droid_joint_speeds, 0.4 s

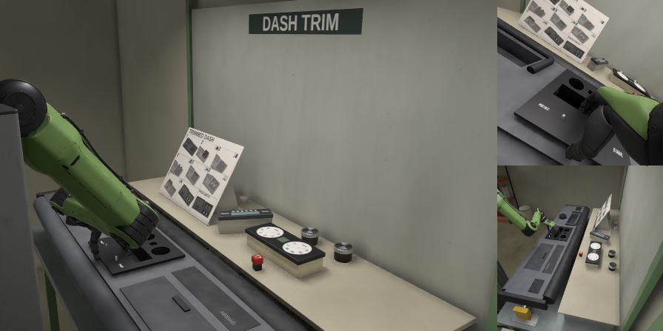R joints -10 39 104 -99 106, 347 -471 905, 6 -4 -100, -16 -99 3, 66, tips 15 6 124, 21 87 126, 4 87 126, -13 87 122. Torso joints 835. Base. Camera -793 75 1505, 70 -66 -27, -69 -73 1

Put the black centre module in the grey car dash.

[0.01, 0.00, -0.02, 0.01, -0.01, 0.20, 0.000, -0.049, 0.001, 0.000, 0.037, 0.001, -0.001, 0.027, 0.002, 0.000, 0.022, -0.001, 0.000, 0.000, 0.000, 0.000]
